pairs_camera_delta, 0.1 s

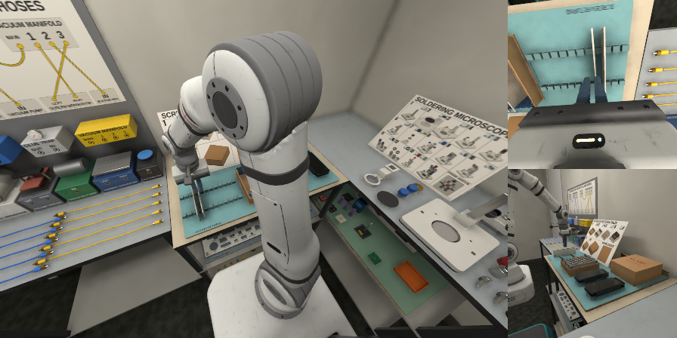R -210 74 640, 0 69 72, -92 28 -26, 8. Base. Head -23 46. Camera 612, 0 -69 -72

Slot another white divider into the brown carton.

position x=-7 y=+11 z=+9 rotation rx=-0.2 ry=-0.2 rz=+0.2 grip=+1
